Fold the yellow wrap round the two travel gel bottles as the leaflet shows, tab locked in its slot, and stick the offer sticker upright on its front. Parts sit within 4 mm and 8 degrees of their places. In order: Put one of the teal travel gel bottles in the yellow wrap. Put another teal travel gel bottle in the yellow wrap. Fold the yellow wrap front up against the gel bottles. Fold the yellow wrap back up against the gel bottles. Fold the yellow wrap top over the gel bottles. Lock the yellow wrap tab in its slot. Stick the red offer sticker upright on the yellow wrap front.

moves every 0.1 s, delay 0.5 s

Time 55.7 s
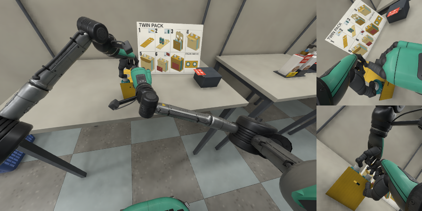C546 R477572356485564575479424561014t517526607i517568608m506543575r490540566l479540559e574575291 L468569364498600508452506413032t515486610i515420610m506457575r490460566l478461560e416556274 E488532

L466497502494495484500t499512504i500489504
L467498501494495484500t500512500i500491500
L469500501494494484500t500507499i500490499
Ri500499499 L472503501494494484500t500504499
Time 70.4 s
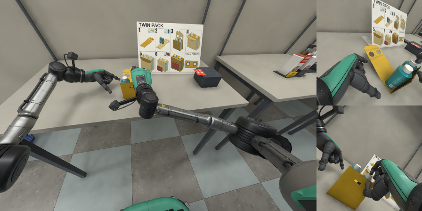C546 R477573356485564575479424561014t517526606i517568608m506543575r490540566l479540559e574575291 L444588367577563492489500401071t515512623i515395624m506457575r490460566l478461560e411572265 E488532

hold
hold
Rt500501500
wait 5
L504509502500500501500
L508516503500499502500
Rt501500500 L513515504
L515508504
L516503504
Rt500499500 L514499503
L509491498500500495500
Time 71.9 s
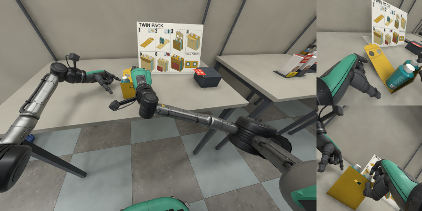C546 R477573356485564575479424561014t517527606i517568608m506543575r490540566l479540559e574575291 L445590368576564492490500401071t515512623i515395624m506457575r490460566l478461560e412572265 E488532

L503484494500500490500
L500483492499500488500
L500484492499500488500
L501485491499500489500
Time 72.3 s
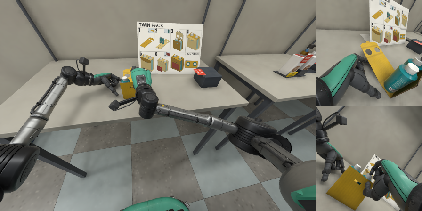C546 R477573356485564575479424561014t518527606i517568608m506543575r490540566l479540559e574575291 L451593369576564492490500400071t515512623i515395624m506457575r490460566l478461560e414573266 E488532

Rt499500500 L501486490499500490500i501498499
L502487489499500493500
L502490489i501497499
L503493488500500498500
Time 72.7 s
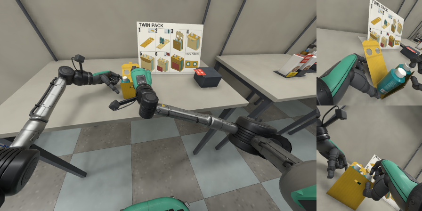C546 R477573356485564575479424561015t518526606i517568608m506543575r490540566l479540559e574575291 L453587367584554492491500400071t515512623i515395624m506457575r490460566l478461560e414575264 E488532

L504496488500498499500
L507501488500491500500i501497499
Rt500501500 L510504489500485500500
L510504490500485500500
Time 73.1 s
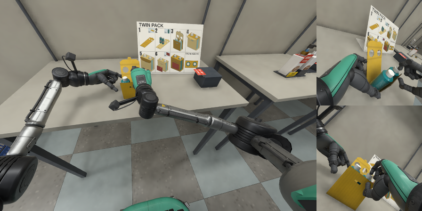C546 R477573356485564575479424561015t517526606i517568608m506543575r490540566l479540559e574575290 L454581363590543492491500400071t515512623i515397625m506457575r490460566l478461560e413579261 E488532

L508502492500488500500
L507502494500490499500i500501500e495507484
L507502494500491499500i499502501e497506486
L506501493500494500500
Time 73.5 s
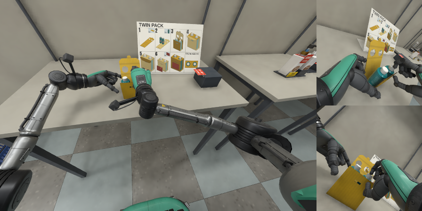C546 R477573356485564575479424561015t517526606i517568608m506543575r490540566l479540559e574575290 L456580358590543500500500400073t515512623i516393623m506457575r490460566l478461560e411584254 E488532

Rt501500500 L504501493i499501500
L501500496
L500500498
hold
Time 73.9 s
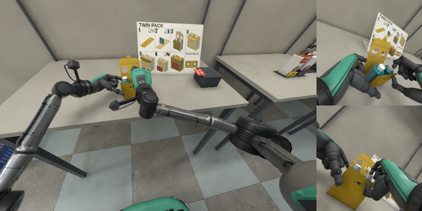C546 R477573356485564575479424561014t517526606i517568608m506543575r490540566l479540559e574575291 L459581356589542517518500402073t515512623i516393623m506457575r490460566l478461560e408590245 E488532

Lt500493501i500507502
Lt500487501
Lt500484501
Lt500487500
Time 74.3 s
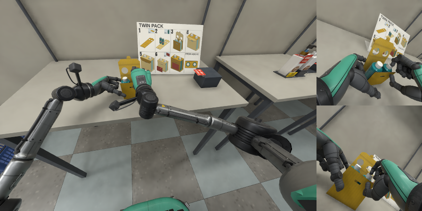C546 R477573356485564575479424561014t517526606i517568608m506543575r490540566l479540559e574575291 L460582354588542520522500402072t515512623i515394623m506457575r490460566l478461560e408591242 E488532

Lt500487500
Lt500486500
Rt500501500 Lt500496500i500503501
Lt500493499i500512502m500500499r500500499l501500499
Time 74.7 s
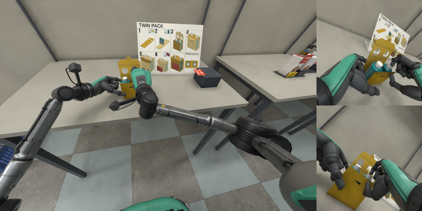C546 R477573356485564575479424561014t518526606i517568608m506543575r490540566l479540559e574575291 L460582354588542520522500402060t516503624i515399625m506457575r490460566l478461560e408591242 E488532

Lt501483497i501524502m500500497r500500497l501500497
Rt499500500 Lt502471494i502535500
Lt502474494i502530498m500500497r500500497l501500497
Lt502477493i502527494m500500497r500500497l501500497
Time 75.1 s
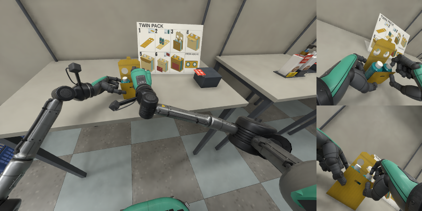C546 R477573356485564575479424561014t518526606i517568608m506543575r490540566l479540559e574575291 L460582354588542520522500402043t516486624i515400625m506457575r490460566l478461560e408591242 E488532

R500499500499500500500 Lt502476492i502527493m500500497
R500491498494500499500 Lt502475491i502528493m500500497r500500497l500500498
R500481496488501498500e493486511 Lt502474491i502529493m500500497r500499497l500500498
R499473494484501497500i500499500e489481514 Lm500500497l500500498
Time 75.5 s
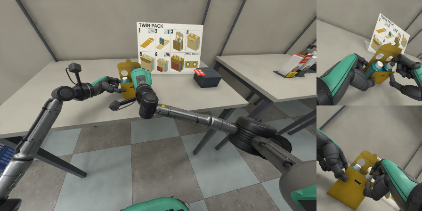C546 R477573356485564575479424561014t517527606i517568608m506543575r490540566l479540559e574575291 L460582354588542520522500402021t516473623i516418627m506457572r490460563l479461557e408591242 E488532

R499472494483501497500t501500500i500501500e485481514
R499472493482501497500e482481513 Li503528494m500500497r500499498l500499498
R498473493482502497500e479480513 Lt502477492i503525495
R496473495483502497500 Lt501479493i502522496m500499498
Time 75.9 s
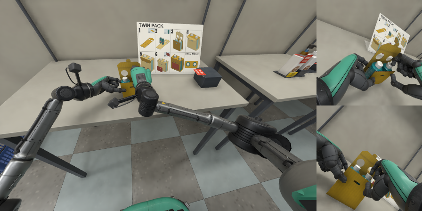C546 R477571356485569571479428566013t517526606i517566608m506543575r490540566l479540559e573574291 L460582353588542519522500402020t516472623i516419626m506456568r490460560l479461554e408591241 E488532

R495475498483501497500 Lt501481494i502521497r499499499l500499499
R494477503482501497500 Lt501480493i502522496m500499499
R494478507482501497500 Lt501479493i502524496r500498499l500499500
R492478511483501497500e474467508 Lt502473491i503530493l500499500
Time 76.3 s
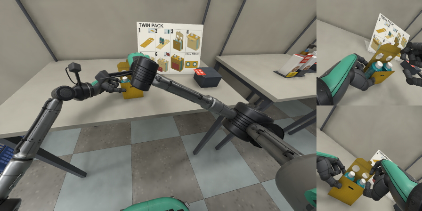C546 R477561352490585552478447582014t517527606i517567608m506543575r490540566l479540559e568567297 L460582353588542519522500402020t516473623i515419626m506456565r490459557l479460552e408591242 E488532

R490479514483501497500e476460507 Lt502471490i503531492
R490481514484501497500e478459504
R491484512487501498500e480464500 Lt501473490i502529493
R495490507493501499500e488478499 Lt501475492i502526495
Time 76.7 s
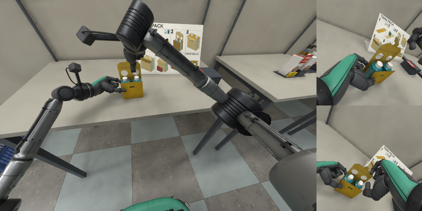C546 R475551352495596528477471593014t518527606i517567608m506543575r490540566l479540559e557558301 L460582353588542520522500402021t516473623i516419626m506455563r490458556l478459551e408591242 E488532

R498496502498501500500e496492499 Lt501477493i502524496
Lt501478493i502523496
Lt501479494i502522497
Lt501480494i502521497
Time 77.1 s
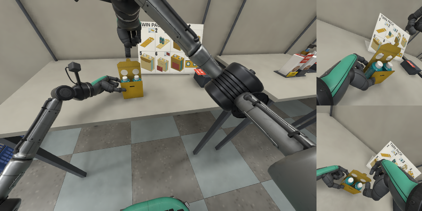C546 R471543356499600504478496597014t518527606i517567608m506543575r490540566l479540559e546542304 L460581353588542519522500402021t516473623i516419626m506455563r490457556l478458551e408591241 E488532

Rt500497504i499504506
Rt500488514i497516515 Lt500480494
Rt499474517i497529516
Rt499471512i499531508
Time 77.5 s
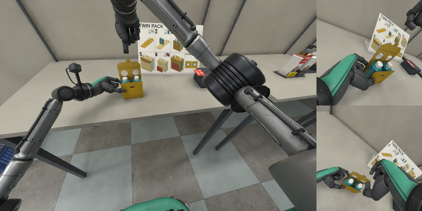C546 R470542357500600500479500598014t518527606i517567608m506543575r490540566l479540559e543536304 L460582354588542520522500402021t516473624i515419626m506455563r490457556l478458551e408591242 E488532

Rt498475503i501520501
Ri501509499
hold
Rt499497499
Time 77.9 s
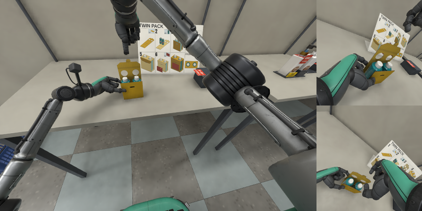C546 R470542357500600500479500598027t518519616i515579620m506543575r490540566l479540559e543537304 L460582354588542520522500402021t516473624i516418626m506455563r490457556l478458551e408591242 E488532

hold
Lt501475492i502526495
Lt501474491i502528494
hold
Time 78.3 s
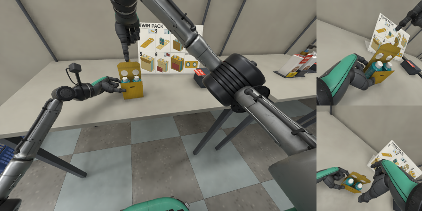C546 R470542357500600500479500598069t516490623i515605624m506543575r490540566l479540559e543537304 L460582354588542520522500402021t516473624i516418626m506455563r490457556l478458551e408591242 E488532

Lt501475491i503526495
Lt501476491
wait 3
Lt501475491i502527494
hold
hold
Lt500476492i502525496
Lt500477492i502524496
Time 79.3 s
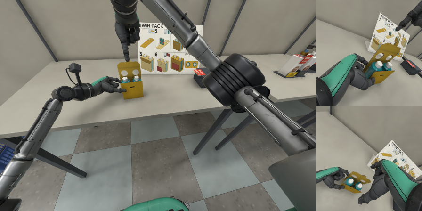C546 R470542357500600500479500598071t515488623i515604624m506543575r490540566l479540559e543537304 L460582354588542520522500402020t516472623i516418626m506455563r490457556l478458551e408591242 E488532

Lt500478493i502523496
Lt500479493
hold
Li502522497
hold
Lt500478493i502524496
Lt501476492i503526496
hold
hold
Lt500476491i502527495
Lt501475491i502528495
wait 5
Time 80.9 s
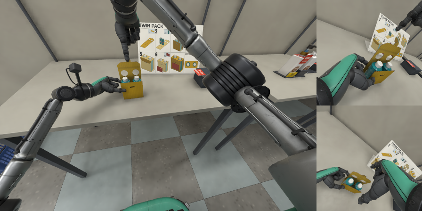C546 R470542357500600500479500598071t515488623i515604624m506543575r490540566l479540559e543537304 L460582354588542520522500402020t516472623i516418626m506455563r490457556l478458551e408591242 E488532

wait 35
R499500510t500509502i500497501e499493500 L500501500
R497500519500499500500t500514502i500492501e496486500
R495501524t500517501i500488501e492486498
R494501524500499500500t500512500i500490500 L501501500
R494503524t500511500 Lt501474490
R494507522501499501500t500512500i500493499
R496513518501499501500t500515500i500490500
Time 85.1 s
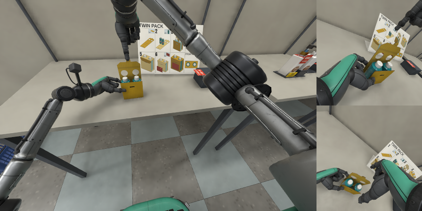C546 R470542360500600500479500598065t515492624i515602625m506543575r490540566l479540559e543536304 L460582354588542520522500402020t516472623i516418626m506455563r490457556l478458551e408591242 E488532

R499519512i500489500
R500522504500499500500t500502500i500489500 L500501500
R501522497t500501500i500495500
R502515489501499500500t500501500i500494500
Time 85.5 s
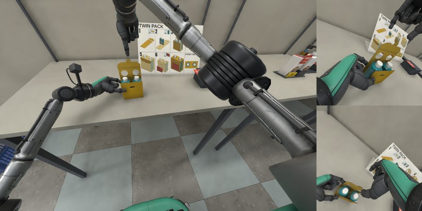C546 R467543370500600499477501597042t515509624i515590626m506543575r490540566l479540559e538531303 L460582354588542520522500402020t516471623i516418626m506455563r490457556l478458551e408592242 E488532

R504508483t500503499i500495499m500500499r500500499
R505504480500499500500t501513497i501485497m500500497r500500498l500500499
R506504479t502521494i503478494m500500497r500500497l500500497
R506506479t502516496i502483496m500500497r500500497
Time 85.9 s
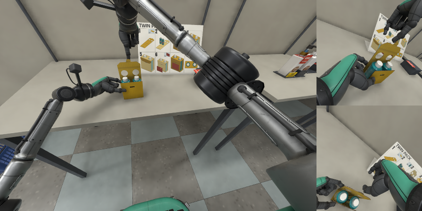C546 R467551374500600499476501597024t515520624i515576626m506543575r490540566l479540559e536533302 L460582354588542520522500402020t517471623i516418626m506455563r490457556l478458551e408592242 E488532

R505508480t499488503i498511503m500500502r500500502l500500501e514508502
R504511482t498478505r500500502l500500502
R504513485t498476504
R503514487t499483502l500500501
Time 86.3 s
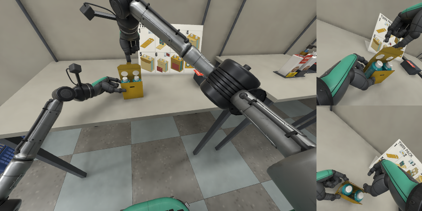C546 R468555367500600501475499597010t515529623i516565624m506543573r490540565l479540558e542540304 L460582354588542520522500402020t517471623i516418626m506455563r490457556l478458551e408592242 E488532

R502515488
R502516491
R502516493t500499500
R502514495t501502500
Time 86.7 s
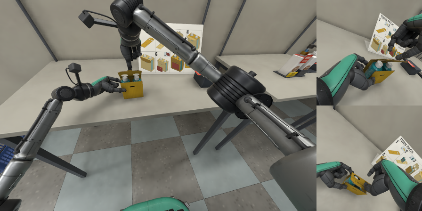C546 R470558358500600501475499597016t515525624i515569626m506543574r491540565l479540558e549543304 L460582353588542520522500402020t517471623i516418626m506455563r490457556l478458551e408591241 E488532

R502511497t501504500
R502507495t501505500
R502504492t500506499
R503503490502500501500t500503499i500498499
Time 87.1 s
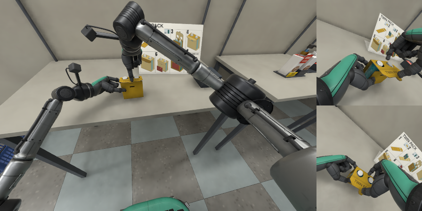C546 R471564354500600500475500597030t514512625i515571626m506543574r491540566l479540559e552548304 L460582353588542520522500402020t517471623i516418626m506455563r490457556l478458551e408591241 E488532

R503503490506500501500t500504499i501498499
R503504491511500502500
R502504492515500504500
R501505494517500505500e519509495
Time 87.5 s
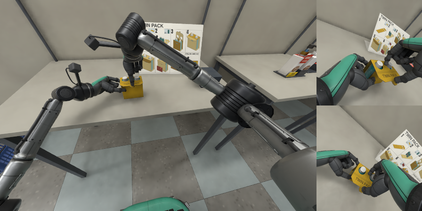C546 R472568351500600500475499597026t515517625i515573626m506543574r491540566l479540559e554552303 L460582353588542520522500402020t517471623i516418626m506455563r490457556l478458551e408591241 E488532

R501505497518500505500t499501500i499500500e517508495
R500505500516500504500e513508496
R499505502513500503500
R499503505508500502500
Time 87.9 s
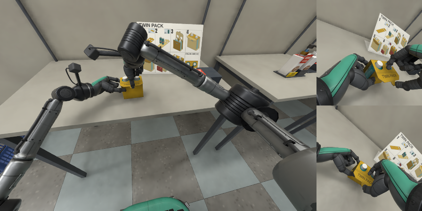C546 R473570348497599513475487596021t515521624i516571625m506543574r491540566l479540559e559554302 L460582353588542520522500402020t517471623i516418626m506455563r490457556l478458551e408591241 E488532

R499502506
R499501506
R499500505
Rt500502500 Lt501472489i502533493
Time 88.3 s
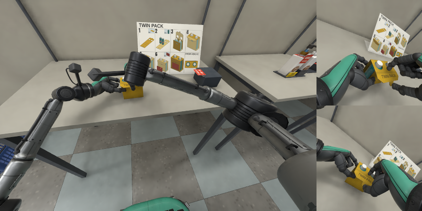C546 R473571348491593536477463590020t515522624i515571625m506543574r491540566l479540559e566558300 L460582354588542520522500402020t517471623i516417626m506455563r490457556l478458551e408591242 E488532

Lt501471488i502534492
Rt501503500
R500500500 Li503532493
R501500496501500501500t501504500 Lt501472489i503531494
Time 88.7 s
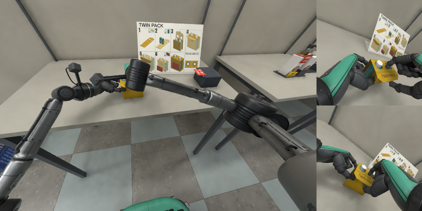C546 R473572350489591540477458588021t515521624i515571625m506543574r491540566l479540559e566559300 L460582354588542520522500402020t517471623i516417626m506455563r490457556l478458551e408591242 E488532

R502501493
R502499494494500498500 Lt500473489i502530494
R501496497486500496500i500499500 Li502531493
R499495500484500495500 Lt501472489i503532493
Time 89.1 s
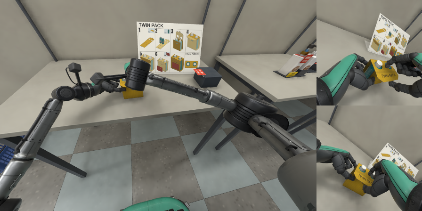C546 R473572350489591540477458588022t515521625i515571625m506543574r491540566l479540559e566559300 L460582354588542520522500402020t516471623i515417626m506455563r490457556l478458551e408591242 E488532

R498496502485500496500t500499500 Lt501473489i503530494
R498496504486500497500
R499496505487500497500t500498500i501498501 Lt500474490i501529495
R498496507487500496500e486487504
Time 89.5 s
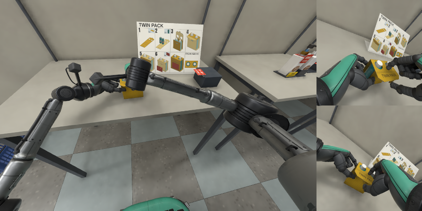C546 R473571348490593536477463590019t515524625i515573625m506543574r491540566l479540559e567560300 L460582354588542520522500402020t516471623i516417626m506455563r490457556l478458551e408591242 E488532

R497497509487500496500
R497499508i500501500 Lt501472489i503533493
R499501507499500500500
R500501504i499504500 Lt501471488i503534492
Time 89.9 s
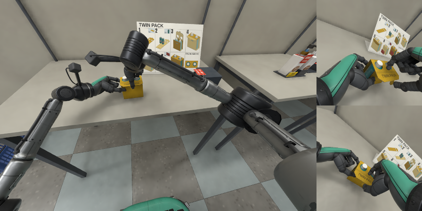C546 R473570348496599515475485596019t515523625i515571625m506543574r491540566l479540559e561556302 L460582353588542520522500402020t517471623i517417626m506455563r490457556l478458551e408591241 E488532

Ri499504500
R500501501i499505500
Lt501472488i502532493
Ri499504500 Lt501473489i503530494
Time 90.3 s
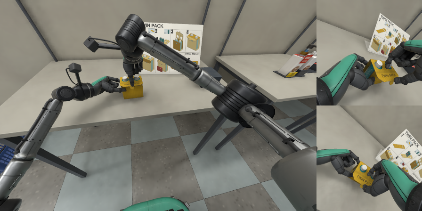C546 R472569351500600501475499597018t515522624i516568625m506543574r491540566l479540559e555552303 L460582354588542520522500402020t516471623i516417626m506455563r490457556l478458551e408591242 E488532

R499500500499500500500 Lt501474490
R498500499499501500500 Lt501475490i503529494
R499500495501501500500i499503501 Lt501473489i502532493
R501501492505500501500
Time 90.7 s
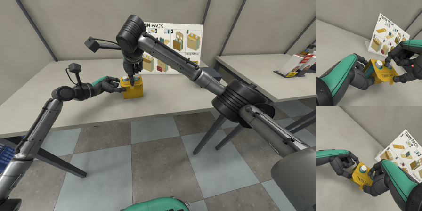C546 R472569351499600502475498597020t515522624i515570625m506543574r491540566l479540559e555552303 L460582354588542520522500402020t516471623i516417626m506455563r490457556l478458551e408591242 E488532

R503504491511500502500
R503505491516500504500i500498500 Li502530494
R502505493518500505500i501497500 Lt501474490i502529495
R501506497517500505500i501496500
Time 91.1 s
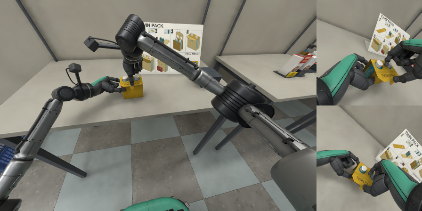C546 R472569351499600501476499597021t515522624i515573625m506543574r491540566l479540559e555552303 L460582354588542520522500402020t517471623i517417626m506455563r490457556l478458551e408591241 E488532

R500505500515500504500i501496499
R499504502513500503500i500497499e509505497 Lt500473489i502532493
R498503504509500502500e505501499 Lt501472488i502534492
R498502506
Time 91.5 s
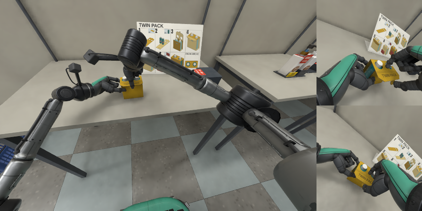C546 R473570348495598519476480595022t515522624i514575626m506543574r491540566l479540559e560555302 L460582354588542520522500402020t517471623i516417626m506455563r490457556l478458551e408591241 E488532

R499501506t500501500 Li503532493
R499500505499500500500i500501501
Lt500474489i502531494
Rt500503499i500501500 Lt501473489i502532494
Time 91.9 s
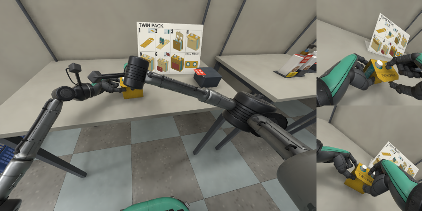C546 R472572349490591539478460589021t515522625i515571625m506543574r491540566l479540559e565559300 L460582354588542520522500402020t517471623i516417626m506455563r490457556l478458551e408591241 E488532

Lt501472488i502533493
R500501500t500504500 Li503534492
R501501496502500500500t499504500
R502501493
